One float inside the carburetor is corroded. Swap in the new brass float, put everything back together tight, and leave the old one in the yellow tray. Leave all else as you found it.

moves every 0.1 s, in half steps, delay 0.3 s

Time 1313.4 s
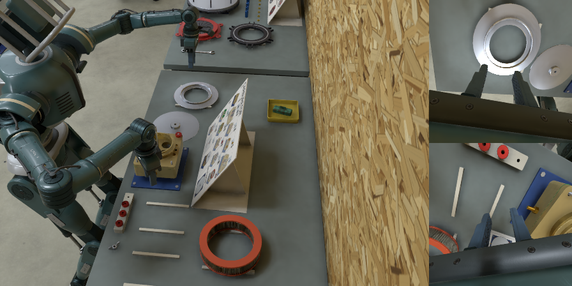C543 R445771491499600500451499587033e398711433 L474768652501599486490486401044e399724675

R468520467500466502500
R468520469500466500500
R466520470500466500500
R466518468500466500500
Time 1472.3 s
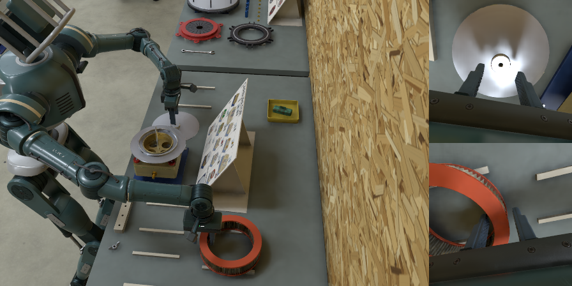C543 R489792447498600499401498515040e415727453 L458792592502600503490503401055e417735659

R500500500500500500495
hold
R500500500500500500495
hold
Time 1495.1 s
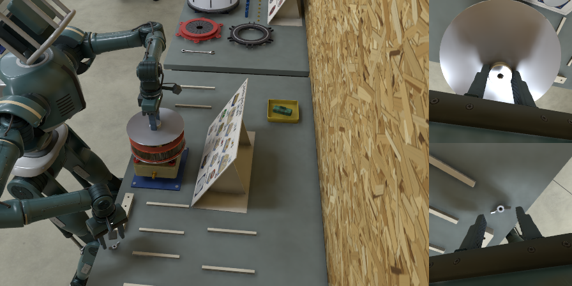C543 R417793448500600499419499442052e352717416 L449751534502600503490504401039e440703610

L500502500
hold
hold
hold
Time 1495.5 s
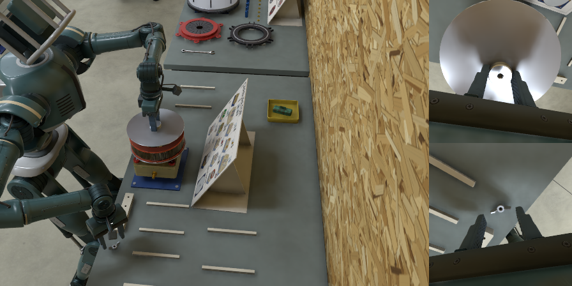C543 R417793448500600499419499442052e352717416 L449752533502600503490504401039e440704610

hold
L500500500e500492500
L500502500
L498504500
L498506502
L500506500
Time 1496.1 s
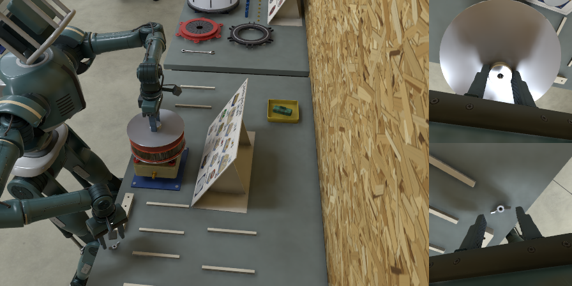C543 R417793448499600499419499442052e352716416 L449752533502600503490503401039e440703610

L500508500
L500510500
L500510500
L500510500
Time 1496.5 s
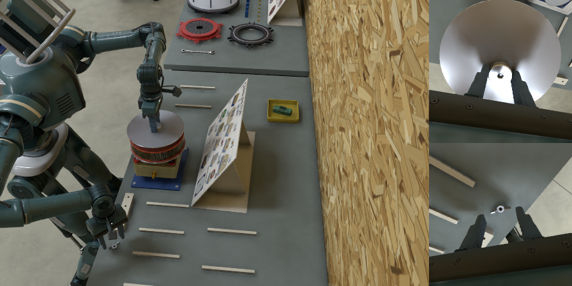C543 R417793448499600499419499442052e352716416 L449753533502600503490503401039e440704610

L500508500
L500508500
L500506500
L500504500
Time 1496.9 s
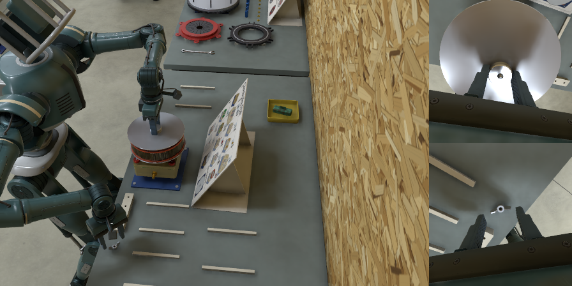C543 R417793448500600499419499442052e352716416 L449756533502600503490503401039e441705611

L500502500
hold
hold
hold
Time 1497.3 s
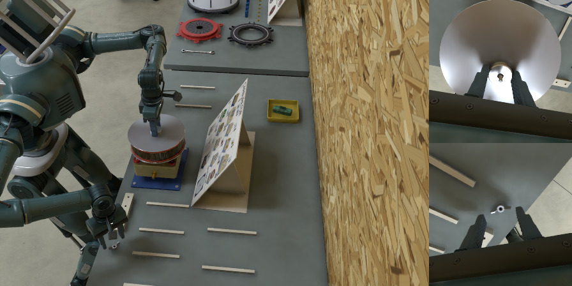C543 R417793448500600499419499442052e352716416 L449758533502600503490503401039e441706611

L498500500500500500517
hold
hold
hold
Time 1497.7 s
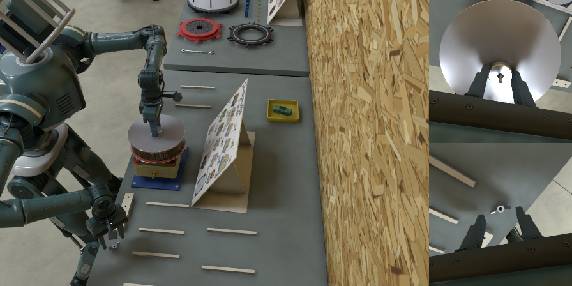C543 R417793448500600499419499442052e352716416 L449758533502600503490503401039e441706611

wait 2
L500496500
L502492500
L500486500
L500478500
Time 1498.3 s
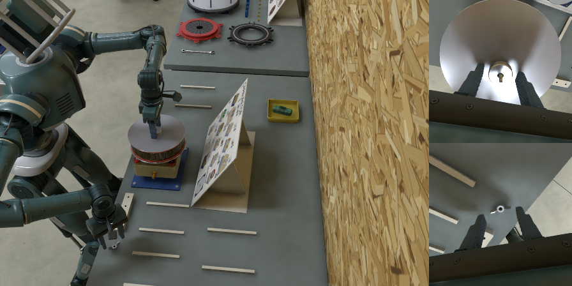C543 R417793448500600499419499442052e352716416 L449758533502600503490503401056e441706611

L500474500
L500472502
L499472510
L498474520
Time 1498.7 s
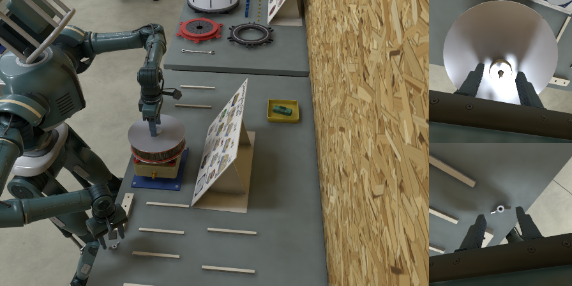C543 R417793448500600499419499442052e352716416 L449755534502600503490504401056e441705611

L496478537
L494484555500500500505
L494486569
L495488575e484494570
